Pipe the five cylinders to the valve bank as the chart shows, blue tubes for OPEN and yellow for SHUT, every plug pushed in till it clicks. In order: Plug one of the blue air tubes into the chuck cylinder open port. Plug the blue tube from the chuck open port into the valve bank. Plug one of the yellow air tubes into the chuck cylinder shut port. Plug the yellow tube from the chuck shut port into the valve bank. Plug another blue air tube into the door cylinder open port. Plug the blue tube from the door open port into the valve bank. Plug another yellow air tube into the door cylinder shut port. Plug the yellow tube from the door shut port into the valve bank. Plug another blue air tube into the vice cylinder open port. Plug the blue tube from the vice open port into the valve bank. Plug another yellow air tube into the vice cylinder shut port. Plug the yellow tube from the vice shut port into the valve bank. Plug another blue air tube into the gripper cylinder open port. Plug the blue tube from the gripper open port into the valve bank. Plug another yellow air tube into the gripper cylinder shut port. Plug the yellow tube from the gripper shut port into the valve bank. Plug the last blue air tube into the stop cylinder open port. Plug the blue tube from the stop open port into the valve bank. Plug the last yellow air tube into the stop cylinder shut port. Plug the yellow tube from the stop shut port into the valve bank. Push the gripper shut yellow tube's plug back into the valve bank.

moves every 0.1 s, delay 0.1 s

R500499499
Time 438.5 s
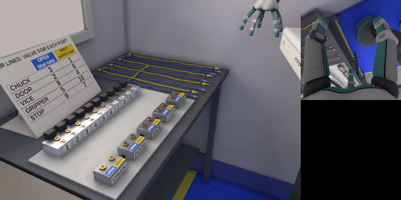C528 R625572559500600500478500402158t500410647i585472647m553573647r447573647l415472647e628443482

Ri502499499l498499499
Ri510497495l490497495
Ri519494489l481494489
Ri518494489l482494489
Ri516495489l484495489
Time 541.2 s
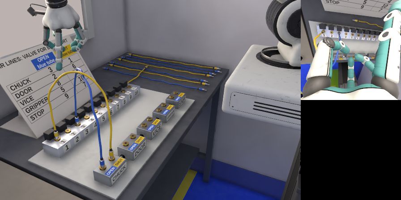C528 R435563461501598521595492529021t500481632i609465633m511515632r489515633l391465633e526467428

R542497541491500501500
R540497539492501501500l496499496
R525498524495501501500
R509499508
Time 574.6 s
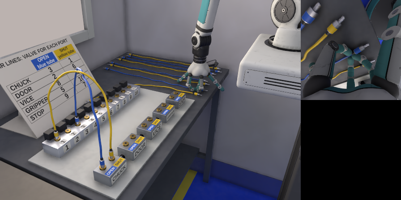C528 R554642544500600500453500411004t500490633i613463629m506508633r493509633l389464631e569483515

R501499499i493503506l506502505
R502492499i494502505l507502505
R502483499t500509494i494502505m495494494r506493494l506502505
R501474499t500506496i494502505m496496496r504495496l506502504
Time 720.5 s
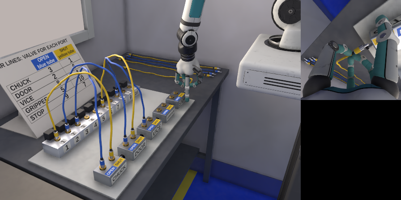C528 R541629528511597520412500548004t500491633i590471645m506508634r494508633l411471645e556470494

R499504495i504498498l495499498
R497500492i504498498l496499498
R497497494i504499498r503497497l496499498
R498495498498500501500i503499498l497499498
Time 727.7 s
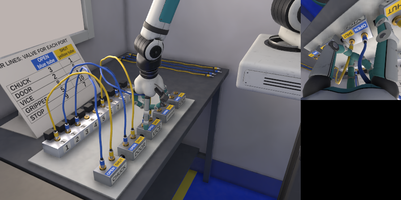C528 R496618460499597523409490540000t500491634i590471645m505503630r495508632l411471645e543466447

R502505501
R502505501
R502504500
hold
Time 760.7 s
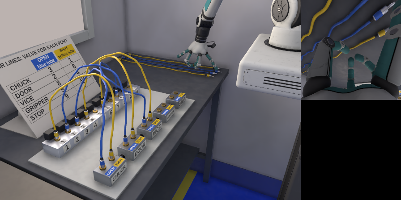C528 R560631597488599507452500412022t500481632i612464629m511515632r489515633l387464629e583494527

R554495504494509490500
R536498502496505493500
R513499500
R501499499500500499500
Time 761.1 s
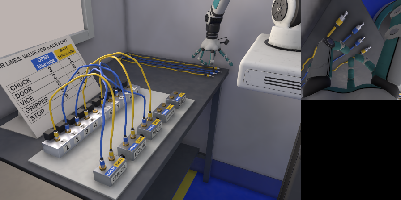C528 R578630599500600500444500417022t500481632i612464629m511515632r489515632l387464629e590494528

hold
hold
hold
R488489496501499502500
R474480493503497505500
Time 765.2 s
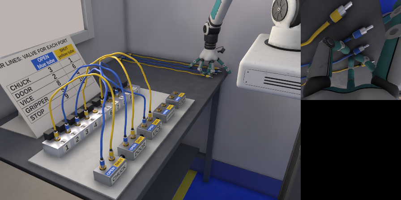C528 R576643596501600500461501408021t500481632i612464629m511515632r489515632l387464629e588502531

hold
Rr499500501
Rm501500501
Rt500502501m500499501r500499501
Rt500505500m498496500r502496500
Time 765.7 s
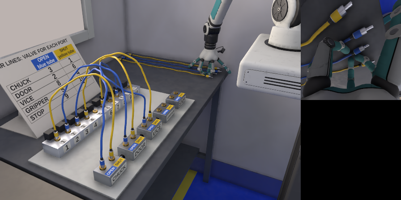C528 R576643596501600501461501408021t500482632i612464629m511515632r489515632l387464629e588502531

hold
Rt500505500m497496500r503496500
Rt500505500m497497500r503497500
Rm497497500r503497500
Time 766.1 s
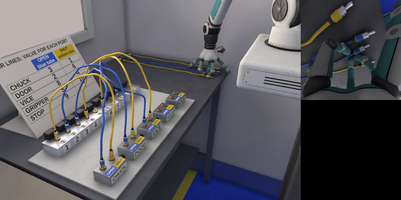C528 R576643596501600501461501408012t500487632i612464629m508511632r492511632l387464629e588502531

Rt500505500m497496500r503497500
Rt500505500r503496500
Rt500499500m497496500r503496500
Rt500501499m499499499r501499499
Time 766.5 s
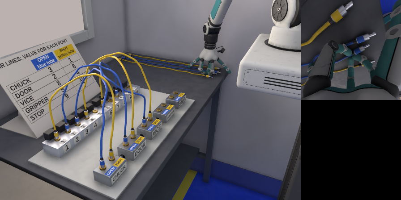C528 R576642596501600501461501408005t500491633i612464629m507509633r493509633l387464629e588502531

Rt500506496i498500502m497496496r503496496l503501502
Rt500510493i496501503m495494494r505494494l506502505
R501501498t500511492i494502505m494492493r506492493l506502505
R501494498i494502505l506502505
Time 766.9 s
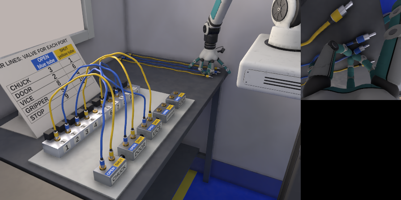C528 R576643596501600500461501408004t500491633i611464631m507508633r493508633l389464630e588502531

R501486498i494502505m494493493l506502505
R500477498t500509493i494502505m495494494r505494494l506502505
R500471497t500506496i494502504m496496496r504496496l506502504
R497467494500503501500t500505497i494502504m497497497r503496497l506502504
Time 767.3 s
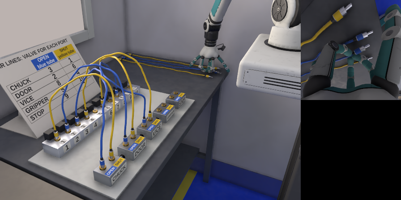C528 R576637596501600500461500408003t500491633i604466637m506508633r493508633l396466636e588498530

R494469487500508501500i493502504l507502504
R488476476501516502500i493502504l507502504
R482485465502523503500i493502504l506502504
R478493455503530503500i494502503m496496496l505501503
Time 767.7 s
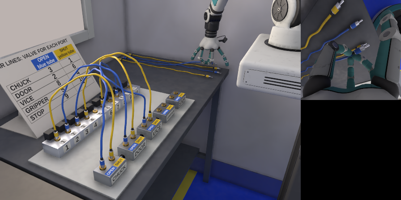C528 R573625590499600501449500414004t500491633i596469641m506508633r493508633l404469641e588485523

R475498450503534504500t500507495i495502503m496495496r504495496l505501503
R476500452503532503500t500507494m495494495r505494495l504501502
R479500457503529502500t500508493m495493494
R482500462503525502500t500510492m494492493r506492493
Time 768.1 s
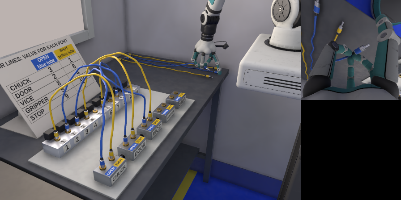C528 R563624570496600508415501447004t500491633i590471645m506508633r493508633l409470644e582475514

R485500469503521502500
R488500475502518501500
R489500477502516501500
R489500477502516501500
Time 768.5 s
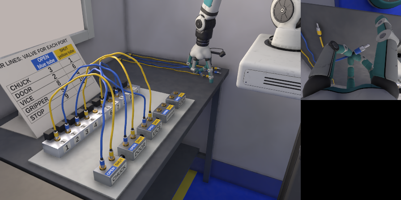C528 R556624556498599514402501478003t500492633i589471645m506508633r494508633l410471645e576470508

R489499477501515501500
R489499478502515500500
R489500478502515500500
R489500478502515500500
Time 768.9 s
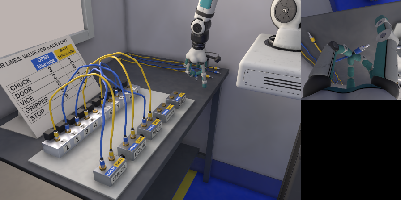C528 R551624547501599517400501501003t500492633i589471645m506508633r494508633l410471645e571468503

R490500478502515500500
R488500475502517500500
R486500470502520499500
R485500468503522499500
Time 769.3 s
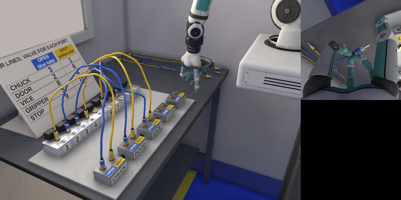C528 R545624537505598519403500524003t500492633i589471645m506508633r494508633l410471645e564467497

R488500477503517500500
R495500490501508500500
R501500498
hold
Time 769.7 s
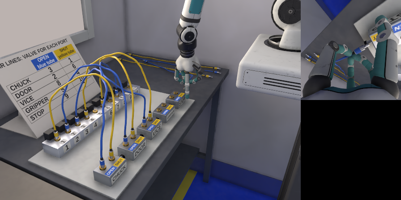C528 R540624527511597521411500546003t500492633i589471645m506508633r494508633l410471645e558467491

Rt500508493m495494494r505493494
Rt500506495m496496496r504495496l501501501
Rt500505496m497497497r503496497
Rl501500500
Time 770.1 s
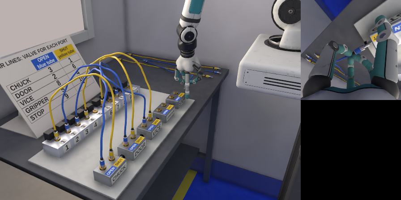C528 R540624527511597521411500546003t500491633i589471645m506508633r494508633l410471645e558467491

hold
R501500501
hold
hold
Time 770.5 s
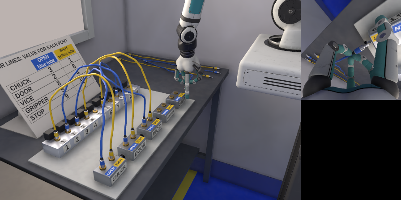C528 R540625527511597521411500546004t500491633i589471645m506508633r494509633l412471645e558467491

hold
R502508500501500500500t500505496l499500500
R503516501502500500500t500504497i502499499r503497497l498500499
R502515501i503499498l497499499
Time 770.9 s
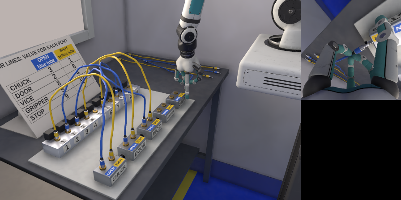C528 R541626528511597521411500546004t500491633i589471645m506508633r494509633l411471645e557469492

R500509499i504498498l496499498
R499504495i505498498r502497498l495498498
R497500492i504499498m498497498l496499498
R497497494i503499498l496499498
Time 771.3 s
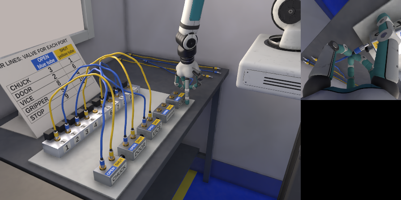C528 R541631527511597522411500546004t500491633i593469643m506508633r494509633l407470643e554472494

R498495498498500501500i502499498
R499493498497500501500m497497497
R498491497496500502500t500505496i499500500r503496497l501500500
R497489496495500503500i497501502m497496496l503501501
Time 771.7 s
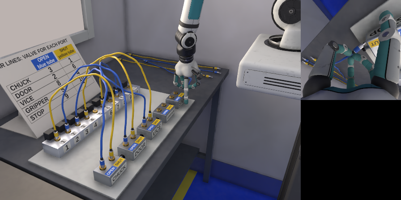C528 R539629526511597520411500546004t500491634i596468641m506508634r494509633l403469642e555471493

R495488495494500503500i496502503l504501502
R494489493494500503500i496502503l504501502
R494491492494500503500t500506495i496502502l504501502
R495493491494500503500
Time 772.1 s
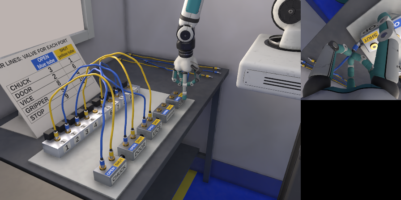C528 R537625523507599512411500546004t500490634i593470644m506507633r494508632l407470643e558467491

R495493490494500504500l502501501
R495495488494500504500i499500500
R495498488494500503500r503496497
R496499492496500502500l501500501
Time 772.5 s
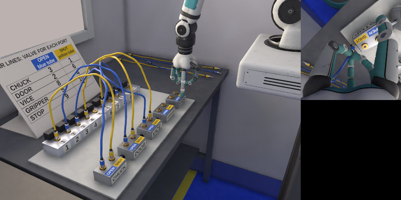C528 R534622518502600503411500546002t500491634i590471645m506505631r494508632l410471644e560465490

Rm497499498
Rt500506495r504495497
Rm497498498
Rt500507494i501500500m496497497r504494496l499500499
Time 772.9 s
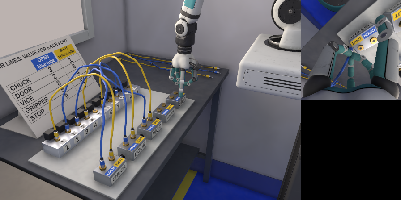C528 R533622516500600500411500546002t500492633i589471645m506505631r494508632l411471645e560465490

Rt500512490i503499499m493494494r507491492l497499498
R502499500t500516485m491491490r509487488
R503491503i500499500l499500500
R505481507500499500500i498500501r509487488l501500501
R506470507500495500500i498501501l502501501
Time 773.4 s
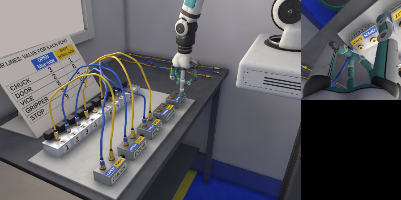C528 R533621517500600500411500546000t500492633i592470644m504503630r494508632l408470644e562464490

R505461504500492500500
R504451502500489500500
R504444501500485500500i499500500l501500500
R503440498500484500500
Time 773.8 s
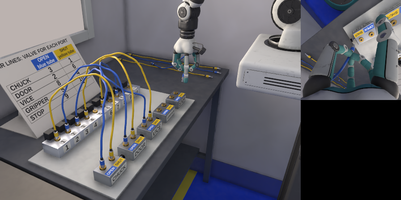C528 R535604519500600500407500536000t500493633i590471645m504503630r494508632l410471645e572454481

R501439496499484500500
R498440491499484500500
R495442486500484500500
R492445481500485499500
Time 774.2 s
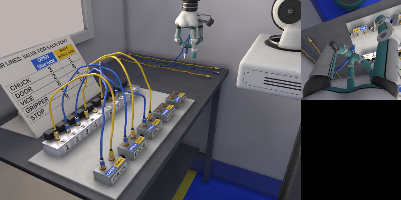C528 R535577517499600500401499512000t500493633i589471645m504503630r494508632l411471645e588445465

R489450478500487499500
R488467478501489499500
R488488479502491499500
R489515482503495499500
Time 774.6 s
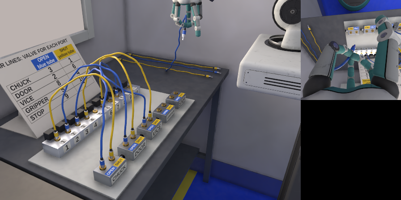C528 R531557508500600501400500491000t500493633i589471645m504503630r494508632l411471645e599442453

R490537484505498498500
R491551485506499498500
R491557486506500499500
R491559486506500499500
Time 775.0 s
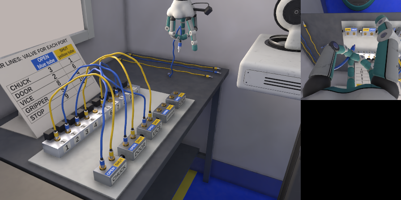C528 R526571500503600508401504486000t500492633i589471645m504503630r494508632l411471645e592443456

R491558485507500499500
R487551481506501499500
R482542476504501499500
R476530470503500500500
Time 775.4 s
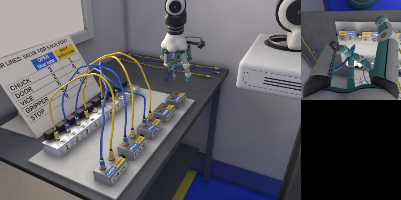C528 R521596494506598518401508488000t500493633i589471645m504503630r494508632l411471645e570449462

R472520465
R474515468
R480515476
R488516487
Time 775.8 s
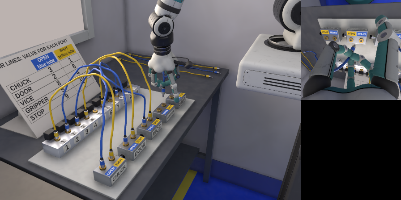C528 R509607479507598521401509488000t500493633i589471645m504503630r494508632l411471645e555457458

R496517495
R500511499
R501504500
hold
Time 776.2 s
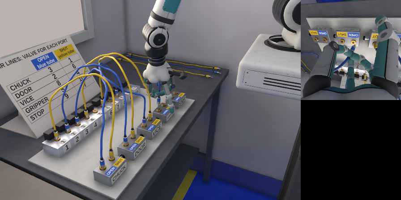C528 R506614476506598520401509488000t500493633i589471645m504503630r494508632l411471645e548462456

hold
hold
R501499500501500500500
R501499501
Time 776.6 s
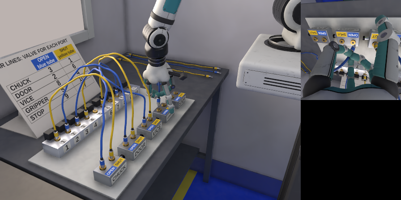C528 R506614475506598520401509488000t500493633i589471645m504503630r494508632l411471645e548462456

R501503502503500496500
R502506504506501493500
R501507503505501495500
R501506501502500498500
